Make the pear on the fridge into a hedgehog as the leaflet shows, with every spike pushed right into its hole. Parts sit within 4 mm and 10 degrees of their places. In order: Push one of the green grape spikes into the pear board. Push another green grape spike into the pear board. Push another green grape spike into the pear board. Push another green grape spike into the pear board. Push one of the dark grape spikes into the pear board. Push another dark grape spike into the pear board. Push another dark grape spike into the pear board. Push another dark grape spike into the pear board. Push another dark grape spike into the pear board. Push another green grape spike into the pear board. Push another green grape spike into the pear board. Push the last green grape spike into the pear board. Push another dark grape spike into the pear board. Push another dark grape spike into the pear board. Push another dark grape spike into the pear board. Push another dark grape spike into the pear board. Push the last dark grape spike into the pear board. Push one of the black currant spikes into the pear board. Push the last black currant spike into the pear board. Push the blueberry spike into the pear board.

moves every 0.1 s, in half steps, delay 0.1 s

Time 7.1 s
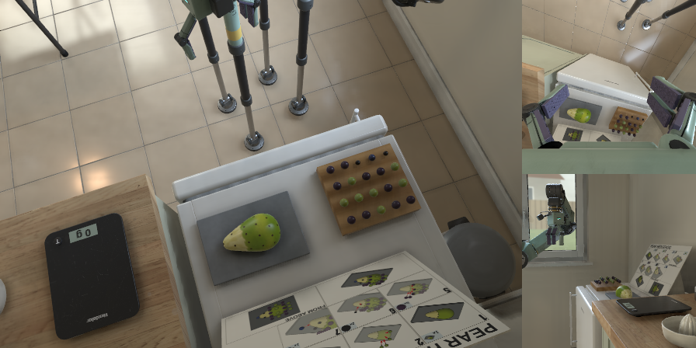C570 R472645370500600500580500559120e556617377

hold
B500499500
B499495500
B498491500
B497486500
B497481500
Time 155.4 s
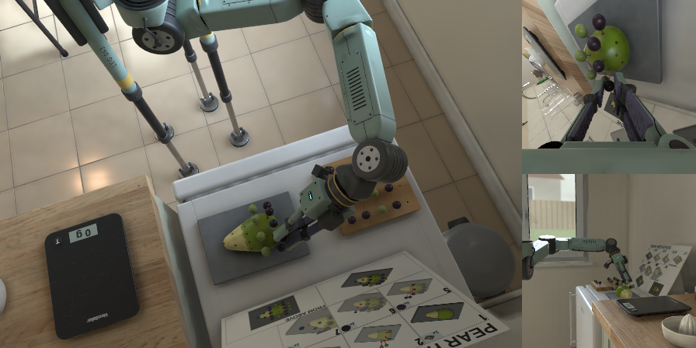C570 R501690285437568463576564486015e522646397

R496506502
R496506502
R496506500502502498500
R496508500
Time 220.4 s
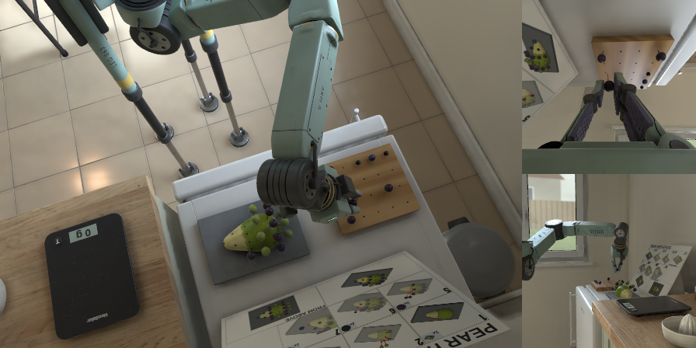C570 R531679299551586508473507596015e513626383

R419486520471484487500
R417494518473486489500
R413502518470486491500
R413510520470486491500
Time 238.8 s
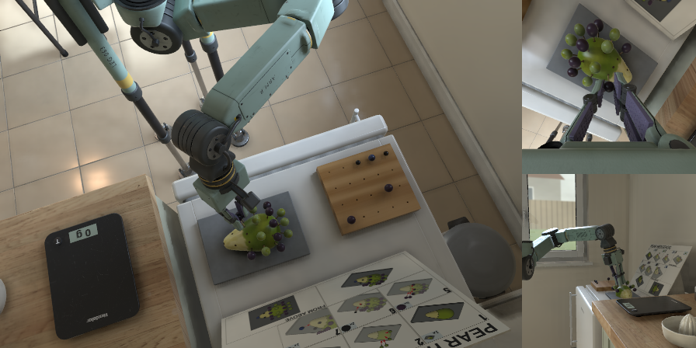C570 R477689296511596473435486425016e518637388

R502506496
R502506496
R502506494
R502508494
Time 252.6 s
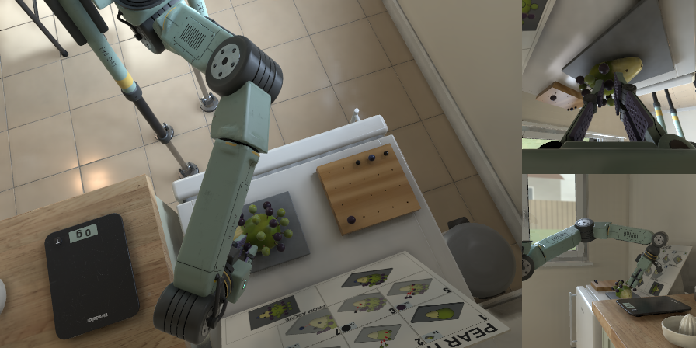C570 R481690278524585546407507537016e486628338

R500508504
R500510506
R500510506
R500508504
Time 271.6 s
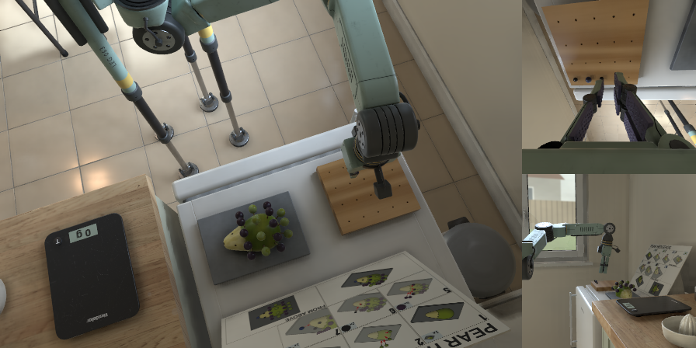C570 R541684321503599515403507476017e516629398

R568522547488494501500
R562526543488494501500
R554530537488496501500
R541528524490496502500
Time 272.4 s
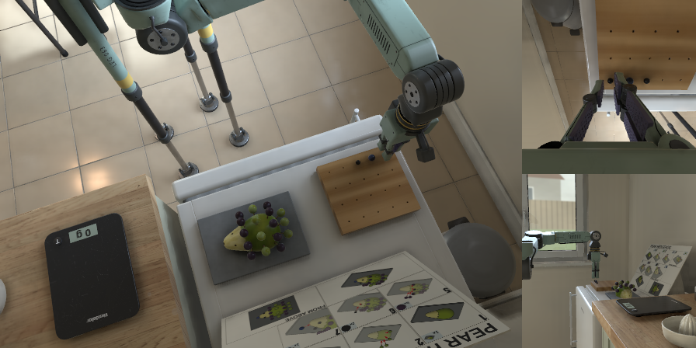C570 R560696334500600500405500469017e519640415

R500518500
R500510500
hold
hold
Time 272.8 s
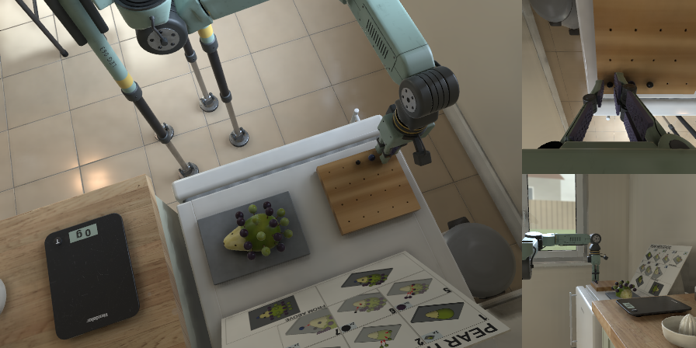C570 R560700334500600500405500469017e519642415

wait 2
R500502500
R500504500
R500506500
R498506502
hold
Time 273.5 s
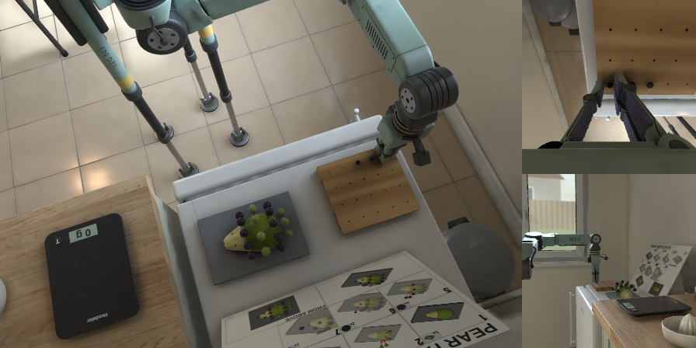C570 R560700334500600500405500469017e520642415

R500502500
hold
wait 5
R500502500
hold
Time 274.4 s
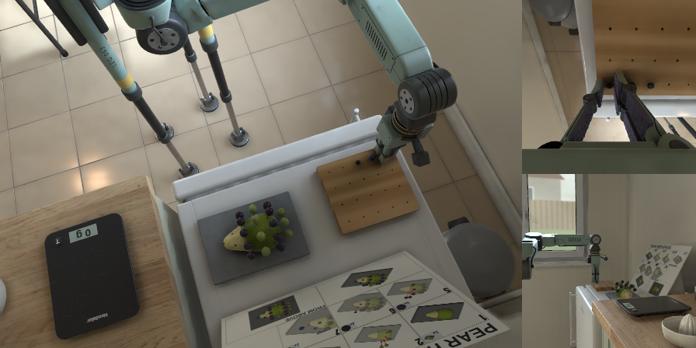C570 R560701334500600500405500469017e520642415

hold
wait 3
R500500500500500500491
hold
hold
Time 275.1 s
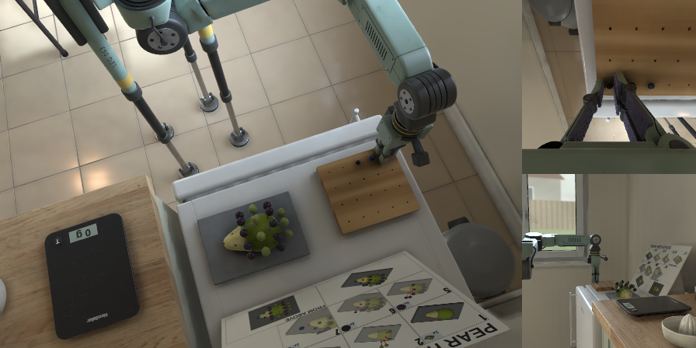C570 R560701334500600500405500469014e520642415

hold
hold
hold
R500500500500500500497
hold
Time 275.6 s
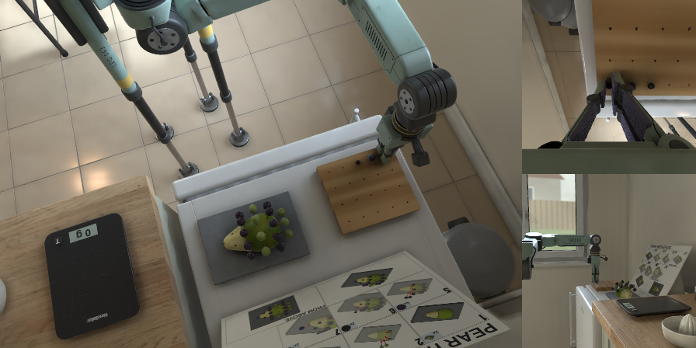C570 R560701334500600500405500469008e520642415

hold
hold
hold
R500492500
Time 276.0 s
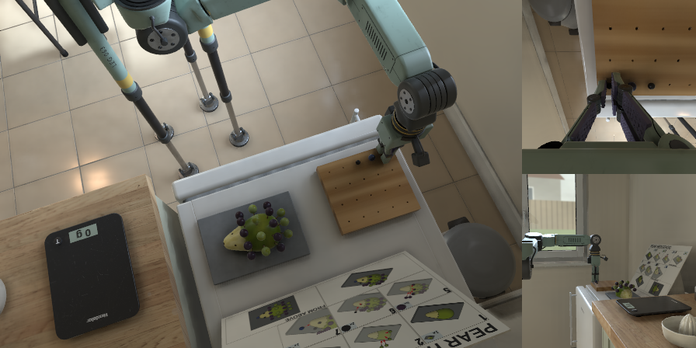C570 R560701334500600500405500469007e520642415

R500482500
R498466500498504498500
R492458500496508496500
R472454491494516492500
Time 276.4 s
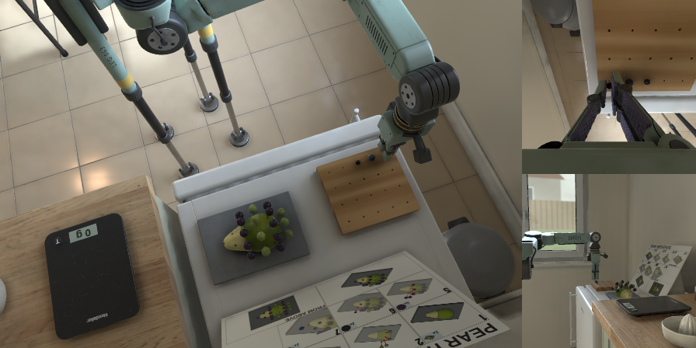C570 R559696334501600499404501471007e519640415

R453456482491524488500
R435460475489530487500
R427466475491530486500
R421476470493526486500e491488518
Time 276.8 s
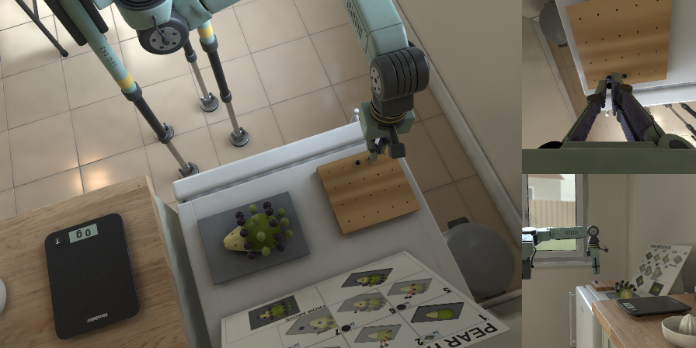C570 R548687330510599491401509489007e516635421

R415482468493526488500e502510510
R417484470493526488500e508522502
R419486472493524486500
R417486472495524486500
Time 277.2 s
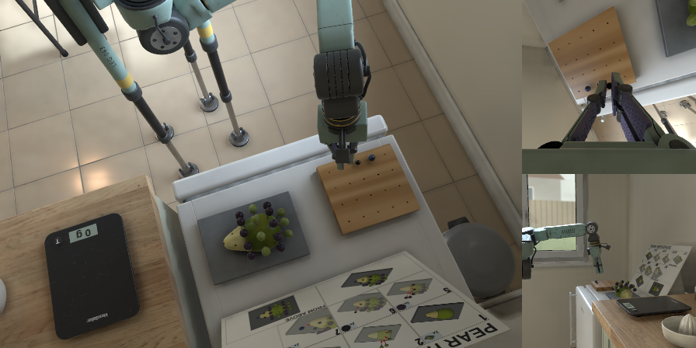C570 R530683323518597483402520508007e516636423

R413488474495522486500
R411492472497522486500e501490478
R415494468497522486500e514516463
R419498468497524486500
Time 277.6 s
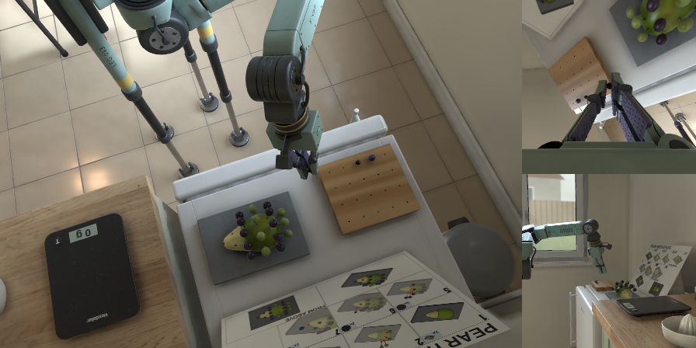C570 R511680317527593476408532523007e515633421

R423502470497522484500e506494456
R421504468497522484500e509502442
R419506466497522484500e511512428
R419510466499522482500
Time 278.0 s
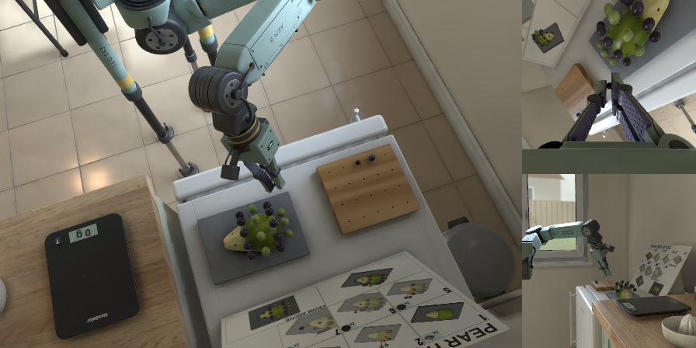C570 R494681310533589469418543537007e518634410

R421510466499522480500e494482420
R426512464499522480500e496504410
R428514463499524480500e490504405
R430520465499524478500
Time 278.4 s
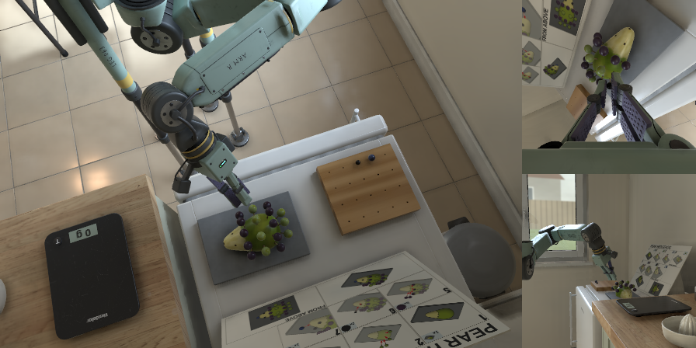C570 R477683303540583462433555549007e517633392

R437520467499522478500
R455526472501520480500e473488433
R477530475501518482500e487514445
R495530480501512486500e500536462
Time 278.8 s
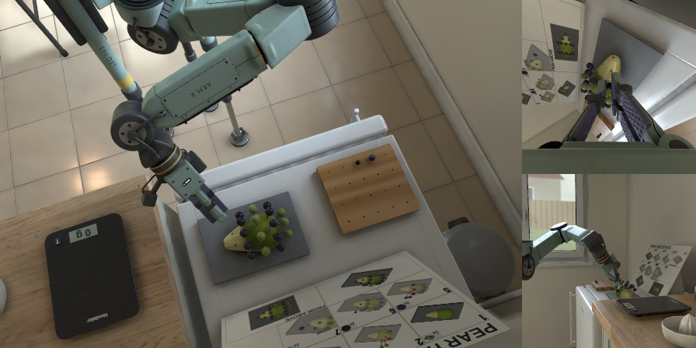C570 R466688296547576455451565559007e512630374

R505526484500508492500
R509520488
R510512492
R506506498
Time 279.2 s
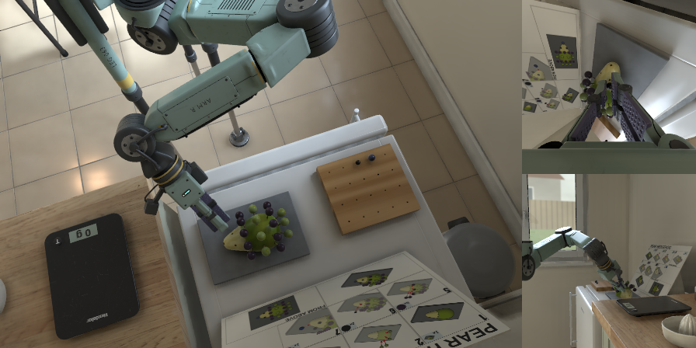C570 R467693293549574453458567561007e512635369

R502502500
hold
hold
R500500500500500498500
hold
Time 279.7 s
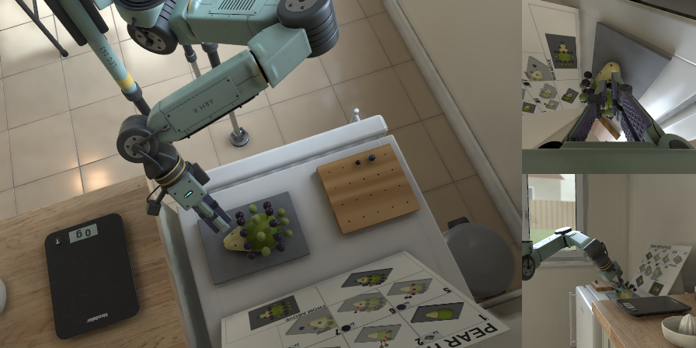C570 R467694292549574453458567561007e513636369

hold
R500502500
R502504498
R504508496
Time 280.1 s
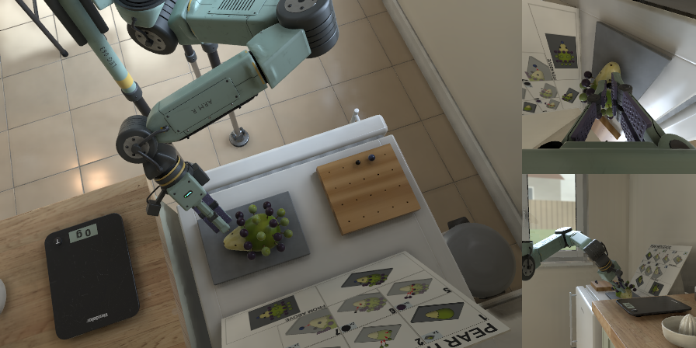C570 R467694292549573453458567561007e513635369

R508508494498500498500
hold
R504502498
hold
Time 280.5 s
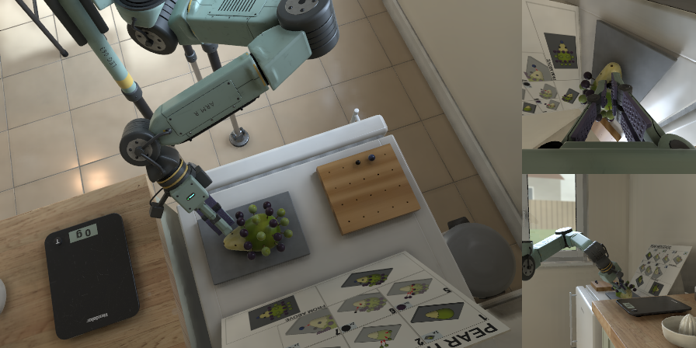C570 R469695292550572453459568560007e513636369

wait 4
R500502500
hold
R502504500
R502504498
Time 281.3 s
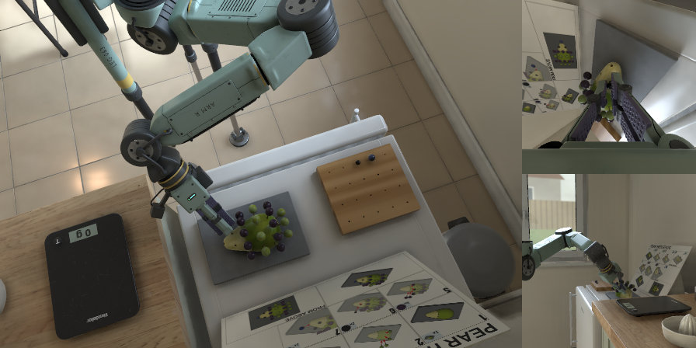C570 R469696291550572453459568561007e513636369

R504506496
R504506496
R504506496
R506508496
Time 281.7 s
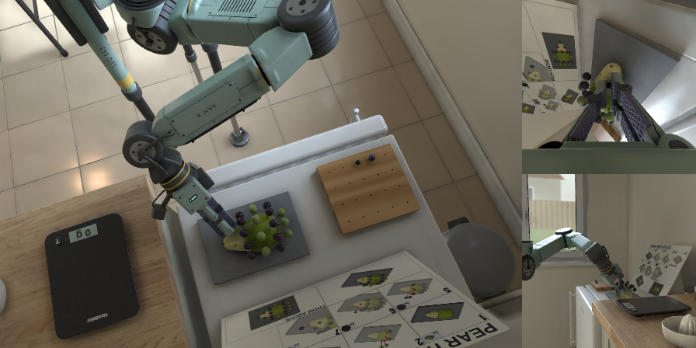C570 R469697291550572453459568561007e513637369

R506510496
R506510496
hold
R504506498
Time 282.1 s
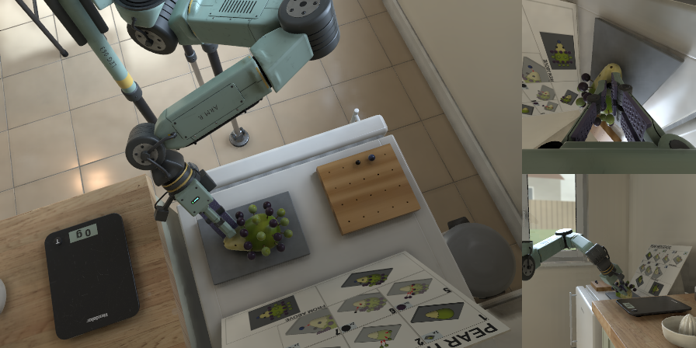C570 R470698290550572452459568560007e513637369

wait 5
R502504498
R502502500
hold
R500500502
hold
hold
hold
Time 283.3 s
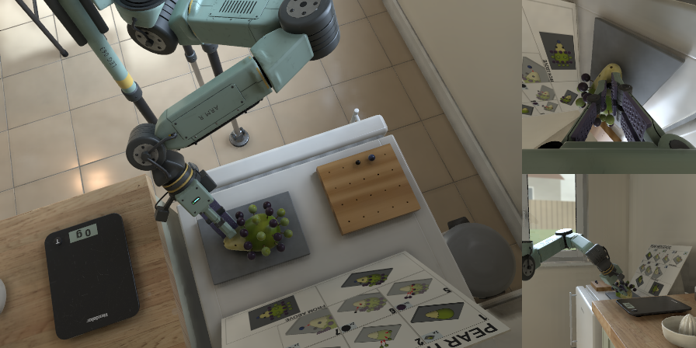C570 R470698290550572452459568560007e513637369

hold
hold
R500500502502500502507
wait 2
R500500500
R500498500
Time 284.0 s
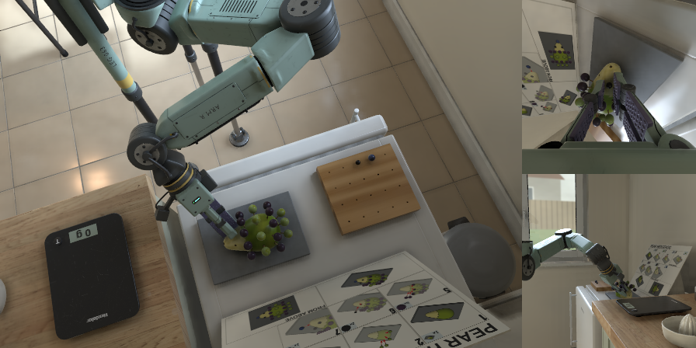C570 R470698291549573453458567561014e514638370

R498496502
R496494504
R494492506
R492488508
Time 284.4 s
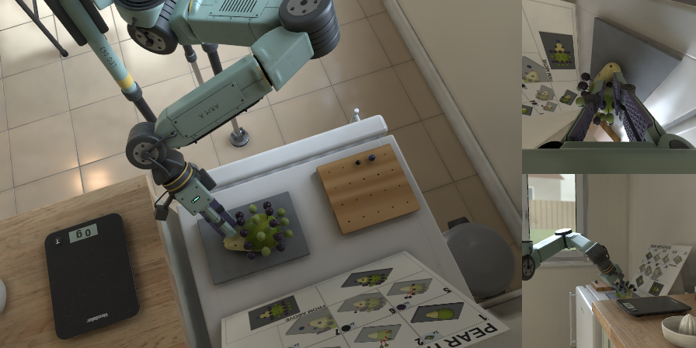C570 R470697291549573453458567561014e514637370

R490486510
R492486510
R494490506
hold
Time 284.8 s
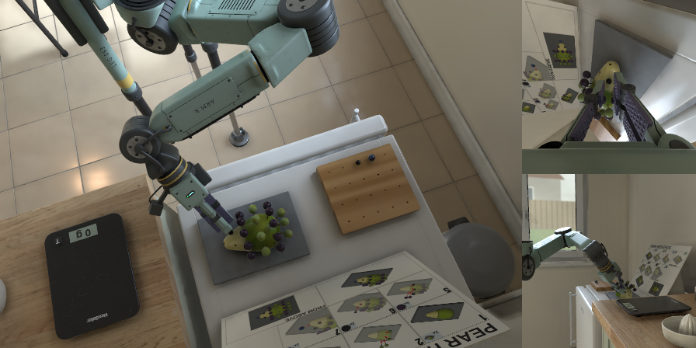C570 R468694293549573453458567561014e513636370

hold
R500500500
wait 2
R498496504498496502503
R496490506498494506500
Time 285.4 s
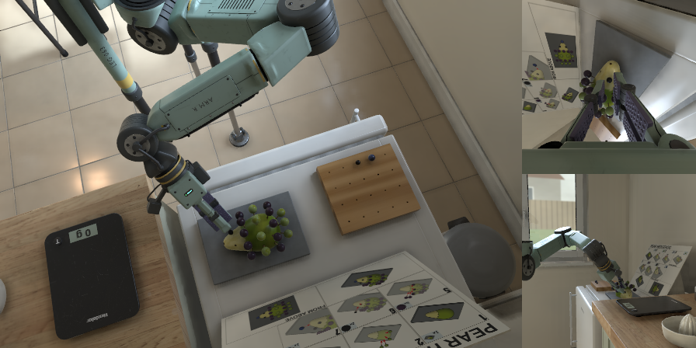C570 R468694293549573453458567561014e513635370

R499484512495488512500e508512510
R507482516493480518500
R517484521493476522500
R525486521493476524500
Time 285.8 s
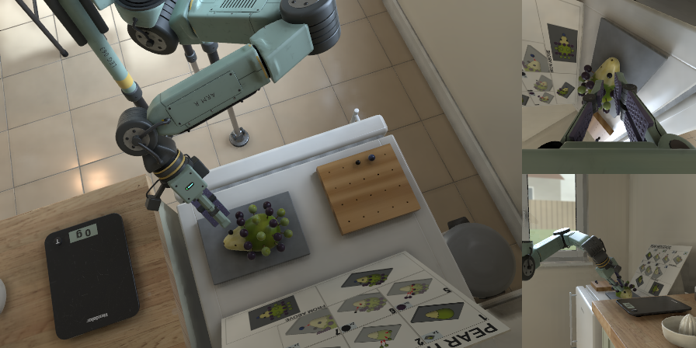C570 R468691296547576455447565554017e514637372

R531486521493476522500
R537484520493474522500
R539484522493474522500
R541488524495474522500
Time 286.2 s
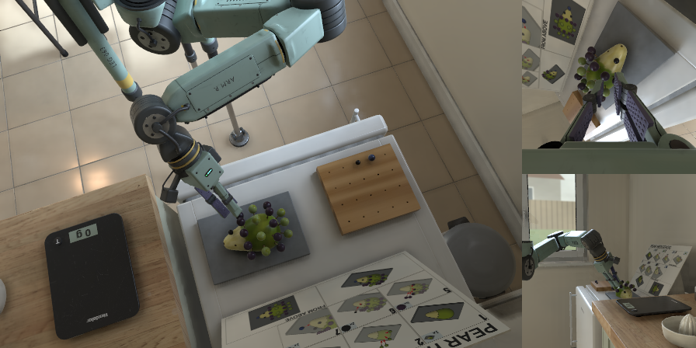C570 R474687300542581459428557539017e519641382

R541492522495472522500
R543496522495472522500
R547496520495472520500
R549498518497472520500
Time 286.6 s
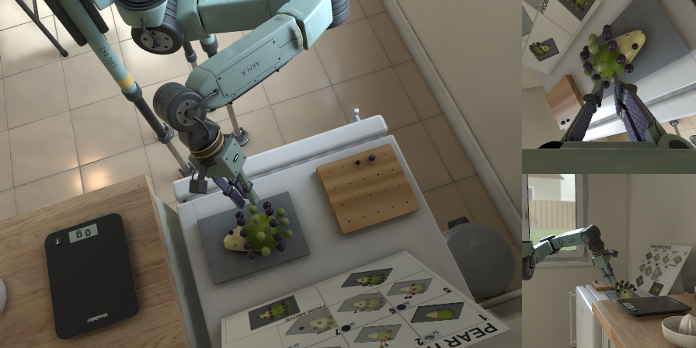C570 R483685305536586463413545520017e522647394

R551498520497472520500
R553498521497472518500
R555498523497470518500
R551498522499470518500e502524534
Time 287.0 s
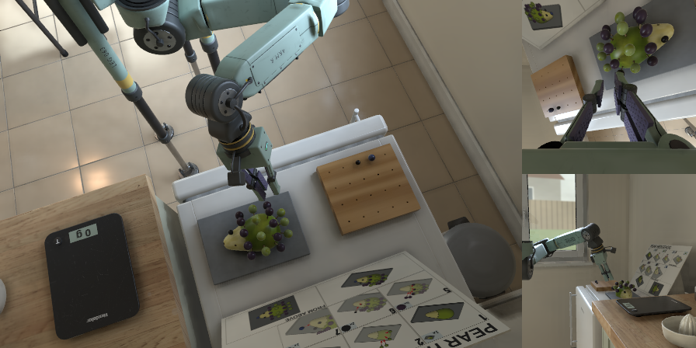C570 R494685310530590468405532500017e523652404

R553500523499470518500
R553502521499470518500e496498538
R555502521499470518500e492478544
R553500521499470516500
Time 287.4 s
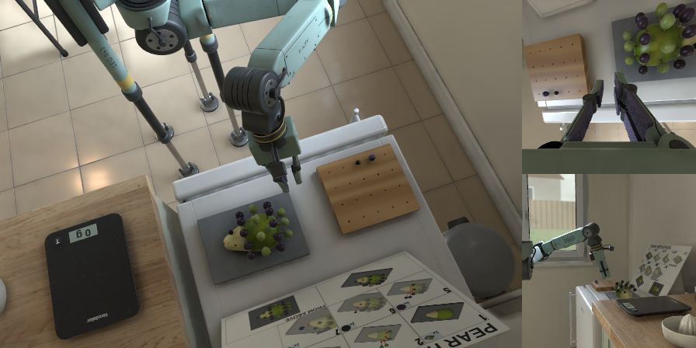C570 R506685315523593473404518478017e523655412

R553502523501470516500
R551504522501470516500
R553504521501468514500
R555506521501468514500
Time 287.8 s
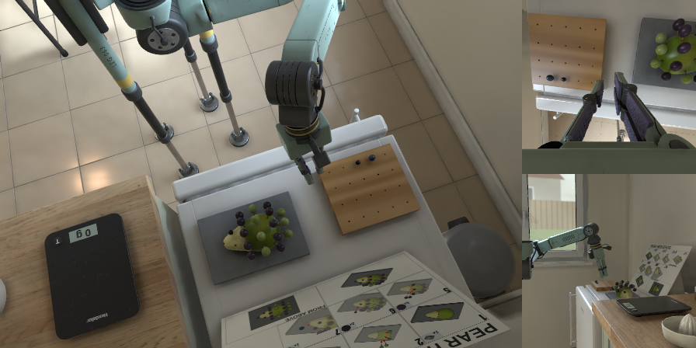C570 R517685319517596478410506457017e522654418

R551508520503470514500
R549510520503468514500
R547510520503468514500
R547510520505470512500
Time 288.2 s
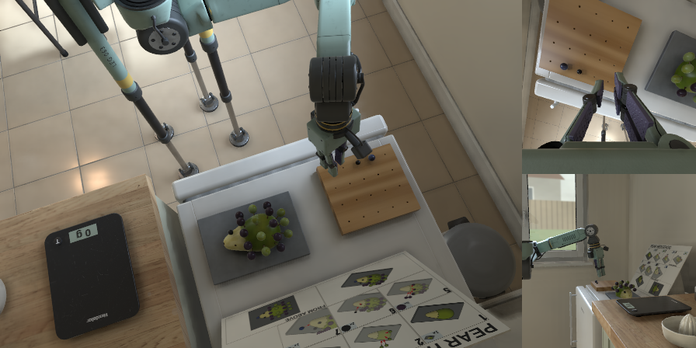C570 R529687324511598483423497437017e521655420

R545512518505468512500e498486504
R539514516505468512500e496474504
R537516516505468512500
R533518512506468510500
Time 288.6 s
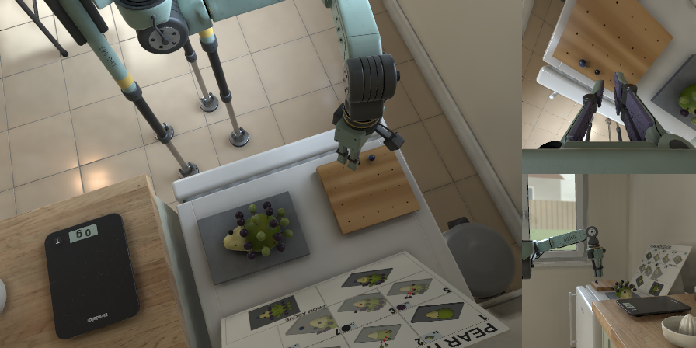C570 R538690328504599488441493420017e521653421

R524522507508470510500
R514524503506474508500
R506528502504484504500
R500532500
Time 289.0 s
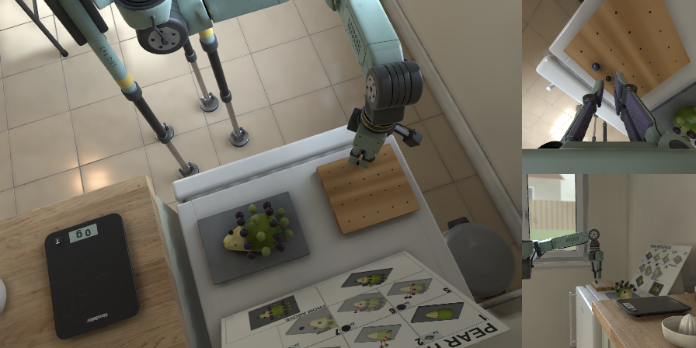C570 R544694330498600493460493409017e521653419

R498526500
R500518500
R500508500
hold
